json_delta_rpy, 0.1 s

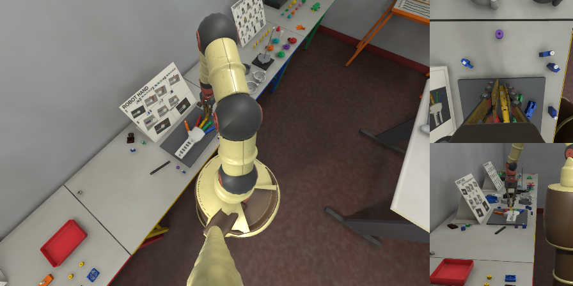R 452 -322 52, 0 1 -100, -100 -10 0, 15. Camera 15 141 974, 26 -31 -91, -77 -64 0

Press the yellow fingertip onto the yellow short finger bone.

{"arm": {"grip": 0.00}}
